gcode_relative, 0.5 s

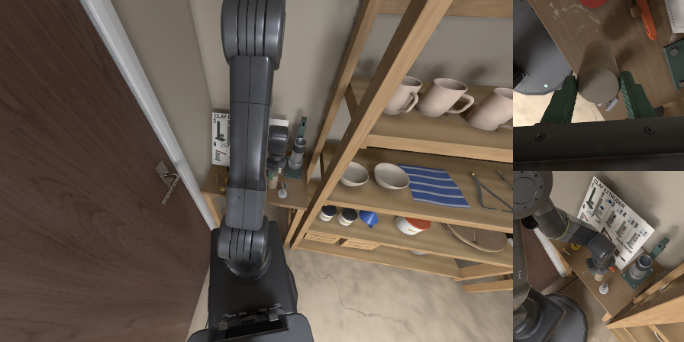R 393 -161 156, 0 0 -100, 77 -64 0, 46. Camera -93 -11 793, 62 -9 -78, -14 -99 0

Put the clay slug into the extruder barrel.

G91 G1 X29.9 Y-37.6 Z106.0 A0.3 B0.2 C23.5 S35.9
